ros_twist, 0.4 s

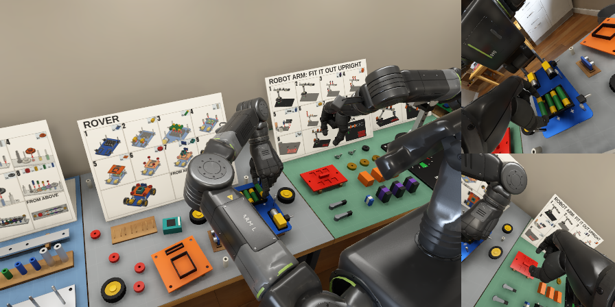R 424 -131 242, 0 0 -100, 99 -11 0, 18, tips 15 24 124, 15 70 125, 7 43 74, -10 40 66, -21 39 59. L 476 49 85, 0 0 -100, 99 -11 0, 29, tips 16 -16 125, 15 -75 125, 6 -45 63, -10 -43 56, -22 -42 51. Base. Camera -50 439 758, 67 -37 -64, -48 -88 0

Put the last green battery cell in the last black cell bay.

right_twist: {linear: {x: 0.000, y: 0.000, z: 0.000}, angular: {x: 0.00, y: 0.00, z: 0.00}}
right_gripper: {position: 0.019}
right_thumb: {thumb_x: 0.000, thumb_y: 0.000, thumb_z: 0.000}
right_index: {index_x: 0.000, index_y: 0.000, index_z: 0.000}
right_middle: {middle_x: 0.000, middle_y: 0.000, middle_z: 0.000}
right_ring: {ring_x: 0.000, ring_y: 0.000, ring_z: 0.000}
right_little: {little_x: 0.000, little_y: 0.000, little_z: 0.000}
left_twist: {linear: {x: 0.000, y: 0.003, z: -0.004}, angular: {x: 0.00, y: 0.00, z: -0.04}}
left_gripper: {position: 0.013}
left_thumb: {thumb_x: 0.000, thumb_y: 0.000, thumb_z: 0.000}
left_index: {index_x: 0.000, index_y: 0.000, index_z: 0.000}
left_middle: {middle_x: 0.000, middle_y: 0.000, middle_z: 0.000}
left_ring: {ring_x: 0.000, ring_y: 0.000, ring_z: 0.000}
left_little: {little_x: 0.000, little_y: 0.000, little_z: 0.000}
cmd_vel: {linear: {x: 0.000, y: 0.000}, angular: {z: 0.000}}
